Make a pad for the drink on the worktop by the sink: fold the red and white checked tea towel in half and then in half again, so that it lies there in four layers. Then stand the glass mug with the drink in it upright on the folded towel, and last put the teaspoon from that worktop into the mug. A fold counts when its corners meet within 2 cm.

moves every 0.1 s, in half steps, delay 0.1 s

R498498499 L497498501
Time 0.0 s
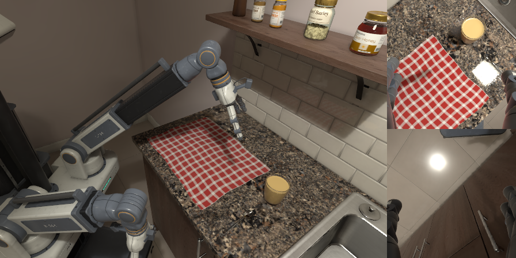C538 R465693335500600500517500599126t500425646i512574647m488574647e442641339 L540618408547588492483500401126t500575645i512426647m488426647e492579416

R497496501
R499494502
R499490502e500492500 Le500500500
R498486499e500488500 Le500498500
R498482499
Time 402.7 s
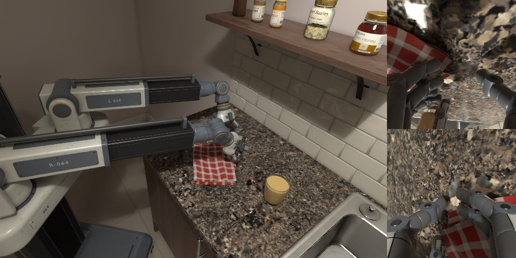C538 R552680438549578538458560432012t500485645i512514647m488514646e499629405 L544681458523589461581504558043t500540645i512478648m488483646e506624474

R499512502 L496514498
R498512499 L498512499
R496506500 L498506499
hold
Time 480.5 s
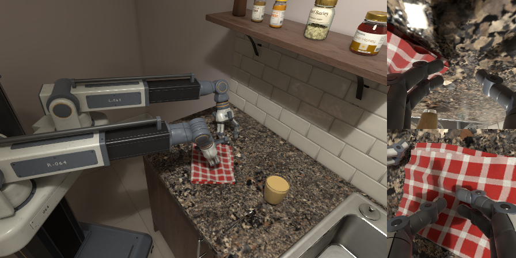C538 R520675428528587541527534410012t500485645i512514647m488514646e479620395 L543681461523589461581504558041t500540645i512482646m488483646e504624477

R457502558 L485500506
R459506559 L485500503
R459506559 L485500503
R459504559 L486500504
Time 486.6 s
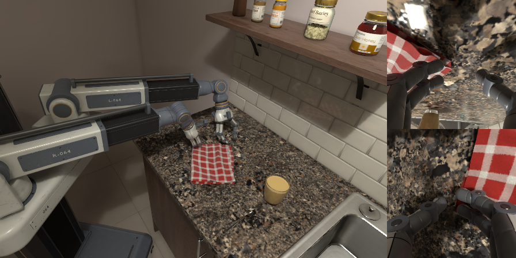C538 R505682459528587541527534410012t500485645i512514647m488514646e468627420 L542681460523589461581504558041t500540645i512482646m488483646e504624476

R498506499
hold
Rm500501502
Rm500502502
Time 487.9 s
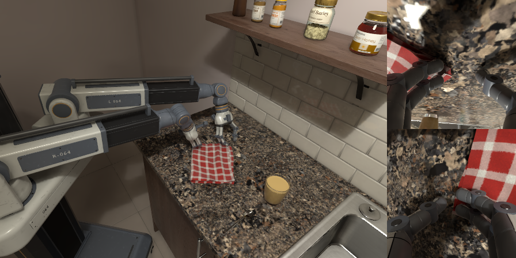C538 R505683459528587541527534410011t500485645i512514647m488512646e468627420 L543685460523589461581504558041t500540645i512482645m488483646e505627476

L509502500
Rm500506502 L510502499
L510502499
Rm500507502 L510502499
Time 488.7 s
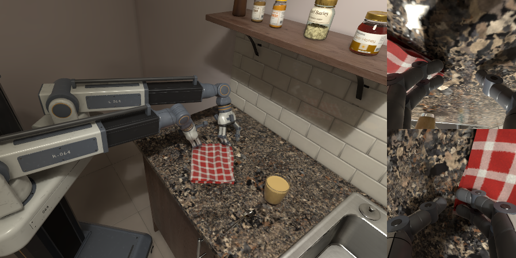C538 R505683459528587541527534410011t500485645i512514647m488513646e468627420 L546685460523589461581504558041t500540645i512482645m488483646e509627476

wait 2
Rm500508502 L501496498
L500490500
L498484499
L497480496
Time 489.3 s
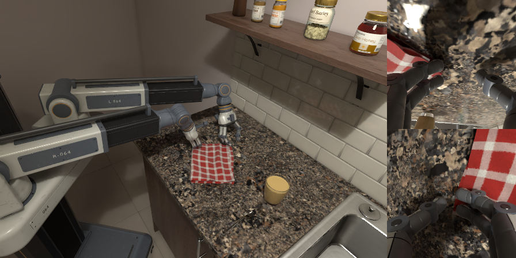C538 R505683459528587541527534410011t500485645i512514647m488513646e468627420 L547684460523589461581504558040t500540645i512483645m488483646e508626476

L499476493
L499474490
Rm500508503 L500474488
L500474488
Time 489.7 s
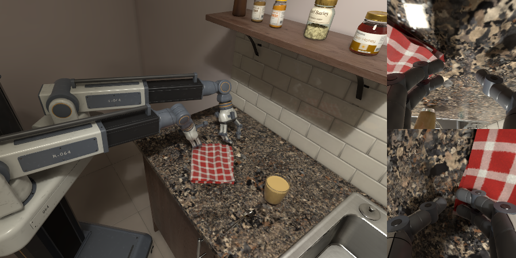C538 R505683459528587541527534410011t500485645i512514647m488514646e468627420 L546679458523589461581504558040t500540645i512483645m488483646e508622474

L499482493
hold
hold
Rm500509503 L500508504
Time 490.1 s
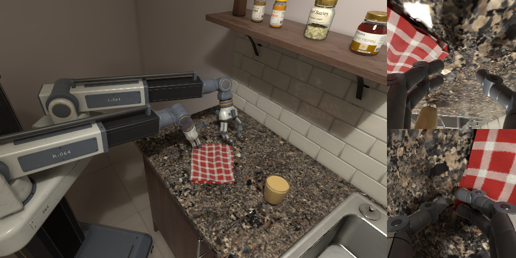C538 R505683459528587541527534410011t500485645i512514647m488514646e468627420 L547677457523589461581504558040t500540645i512483645m488483646e508620474

L500518512
L500520512
L501518507
L499518502
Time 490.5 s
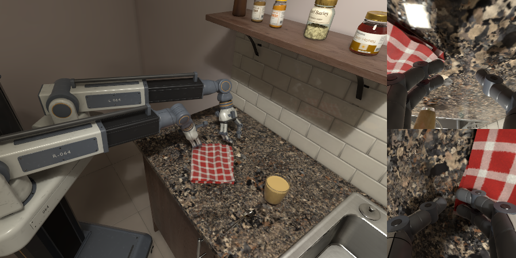C538 R505683459528587541527534410011t500485645i512514647m488514646e468627420 L547680459523589461581504558040t500540645i512483645m488483646e509624476

L498516499
L499514497
L499512497
L498506499
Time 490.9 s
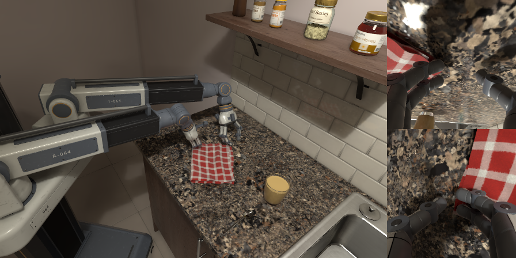C538 R505683459528587541527534410011t500485645i512514647m488514646e468627420 L547685460523589461581504558040t500540645i512483645m488483646e509627476

hold
hold
R499490497
R500476496
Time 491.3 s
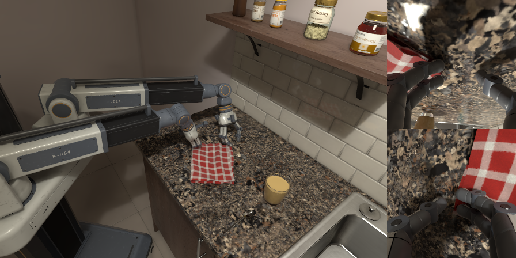C538 R505682459528587541527534410013t500485645i512514647m488517648e468627420 L547685459523589461581504558040t500540645i512483645m488483646e509627476

R507470490
R516470484m500497499
R529478468m500493498
R542484452
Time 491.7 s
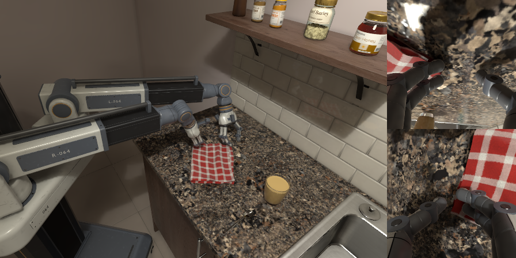C538 R509677455528587541527534410014t500485645i512514647m488519648e471622417 L547685460523589461581504558040t500540645i512483645m488483646e509627476

R550486445m500495498
R554488447
R557494454
R560500462
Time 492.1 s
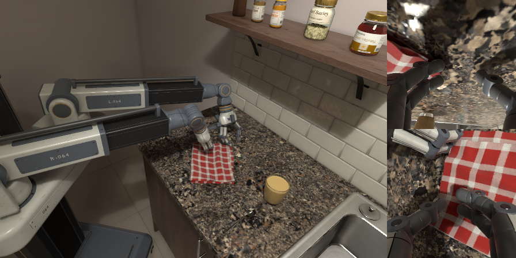C538 R521675445528587541527534410012t500485645i512514647m488514646e482621408 L547685460523589461581504558040t500540645i512483645m488483646e509627476

R562506470
R561508476
R554508480
R544510483
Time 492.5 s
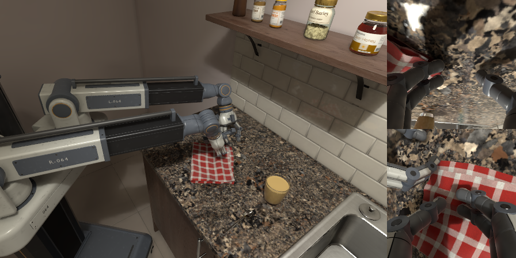C538 R534677439527587541527534410012t500485645i512514647m488514646e494622404 L547685460523589461581504558040t500540645i512483645m488483646e509627476

R526514489
R511518497
R503518499
R499512497
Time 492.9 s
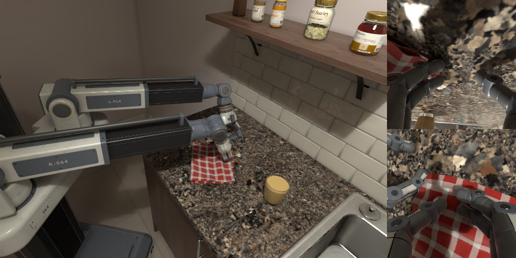C538 R538682438528587541527534410012t500485645i512514647m488514646e498626403 L547685460523589461581504558040t500540645i512483645m488483646e509627476

R498504499
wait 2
R498498499
hold
R497498494
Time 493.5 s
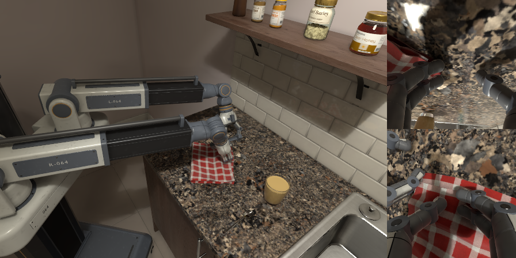C538 R538682438528587541527534410012t500485645i512514647m488514646e498627403 L547685460523589461581504558040t500540645i512483645m488483646e509627476

R496496491
R494496490
R494498490
R495498488
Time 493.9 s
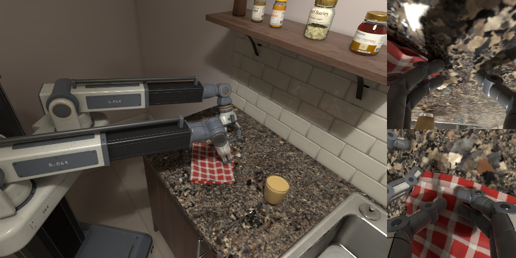C538 R537682436528587541527534410012t500485645i512514647m488514646e497627401 L547685460523589461581504558040t500540645i512483645m488483646e509627476

R497498489
hold
hold
hold
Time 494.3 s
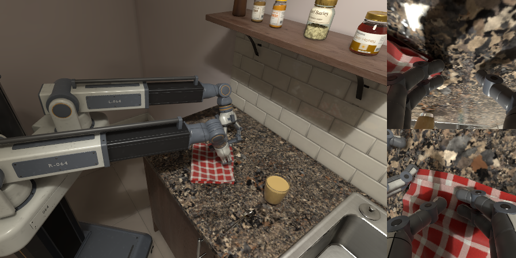C538 R537683435528587541527534410012t500485645i512514647m488514646e497627400 L547685460523589461581504558040t500540645i512483645m488483646e509627476

R496498498
R496500495
R495500493
R496498491
R496498491
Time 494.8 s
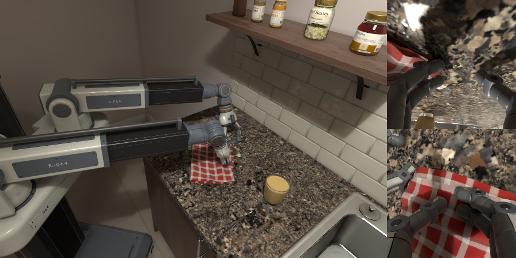C538 R536683434528587541527534410011t500485645i512514647m488514646e496627399 L547685460523589461581504558040t500540645i512483645m488483646e509627476

R496498491m500500501
R496498491
R496496491
Rm500501500
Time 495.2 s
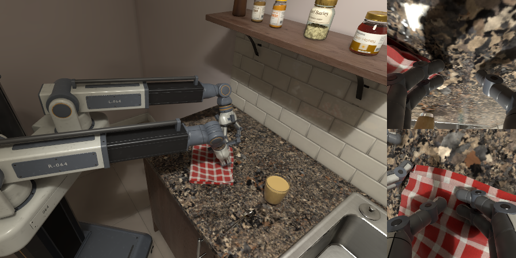C538 R535683432528587541527534410011t500485645i512514647m488513647e495627398 L547685460523589461581504558040t500540645i512483645m488483646e509627476

hold
hold
R498486499 L500490500
R497476501 L501478498
R490476510 L499474493
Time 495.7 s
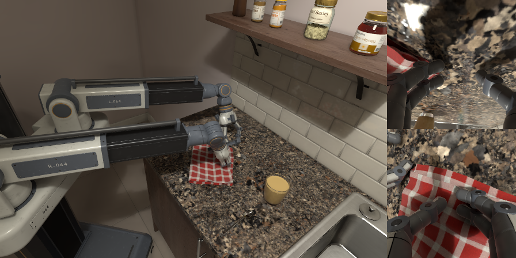C538 R536681432528587541527534410011t500485645i512514647m488514647e495625398 L547684460523589461581504558040t500540645i512483645m488483646e509626476

R480482521 L500476488
R471488532 L501482482
R464494542 L501488478
R459496546 L502490476
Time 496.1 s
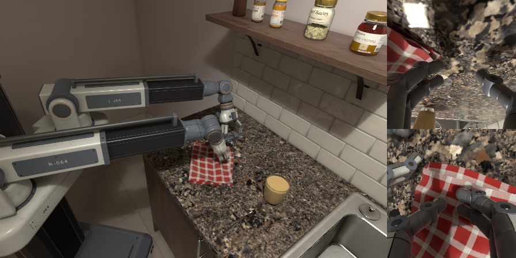C538 R531678437528587541527534410011t500485645i512514647m488514647e490623403 L548680457523589461581504558040t500540645i512483645m488483646e510623473

R459496546 L504490477
R464494542 L503490479
R470496534 L502492480
R482496520 L500494488
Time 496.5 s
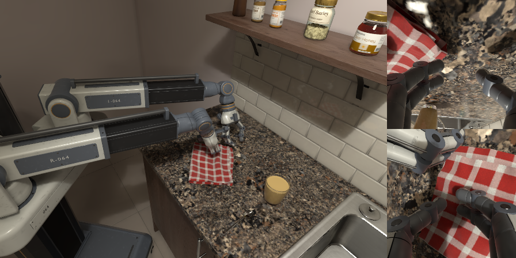C538 R523678447528587541527534410011t500485645i512514647m488514647e484623411 L549679452523589461581504558040t500540645i512483645m488483646e510622469

hold
R497496501 L498496499
hold
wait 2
R499506502 L501508498
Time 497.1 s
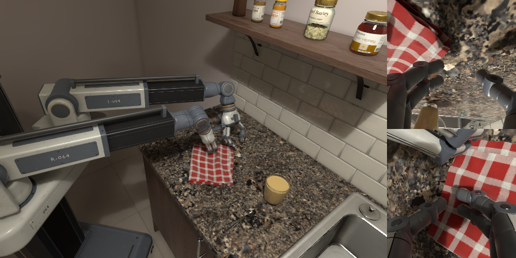C538 R522678448528587541527534410011t500485645i512514647m488514647e483623411 L549678451523589461581504558040t500540645i512483645m488483646e510622469

R498514504 L504520497
R498514504 L501522498
R497512501 L498520499
R497510501 L498516499
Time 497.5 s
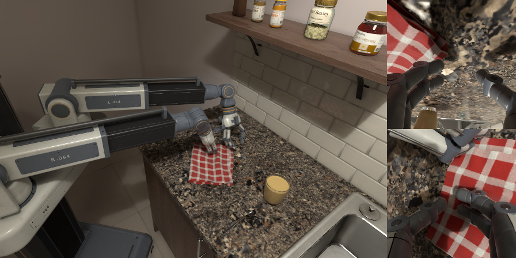C538 R522681449528587541527534410011t500485645i512514647m488514647e483626412 L550683451523589461581504558040t500540645i512483645m488483646e511626469

R497506501 L498512499
R498502499 L498506499
hold
hold
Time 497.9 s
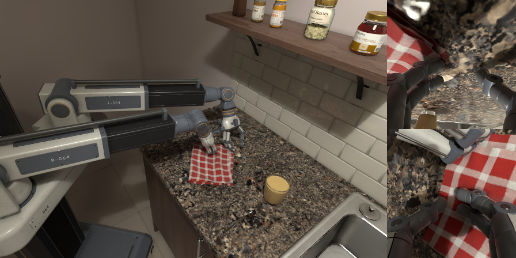C538 R522683449528587541527534410011t500485645i512514647m488514647e483627412 L550685451523589461581504558040t500540645i512483645m488483646e511627469

hold
R496496500
R491496500
R489498499
R489498499
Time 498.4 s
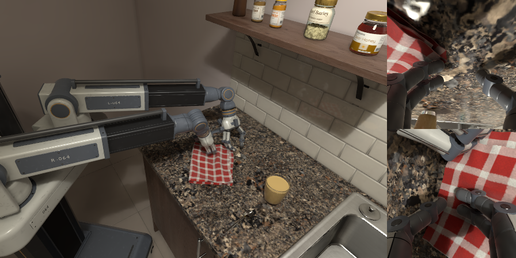C538 R521682449528587541527534410011t500485645i512514647m488514647e482627412 L550685451523589461581504558040t500540645i512483645m488483646e511627469

R489498499
R489498499
R489498499
R491498500
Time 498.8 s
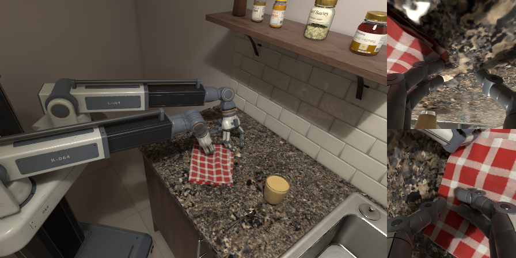C538 R519683449528587541527534410011t500485645i512514647m488514647e480627412 L550685451523589461581504558040t500540645i512483645m488483646e511627469

R494498499
hold
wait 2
R496498500
R493498501
